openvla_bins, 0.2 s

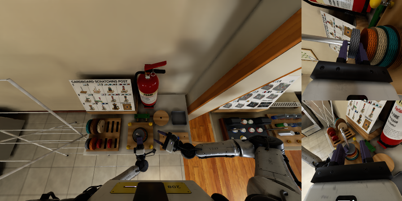R 43 212 593, -86 -30 41, 44 -83 33, 42. L -83 290 763, -12 -92 36, 0 37 93, 24. Base. Head 0 69. Camera 912, 0 -36 -93

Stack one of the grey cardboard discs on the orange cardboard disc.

128 128 128 128 128 128 114 128 131 127 128 128 128 88 128 128 128 128 128
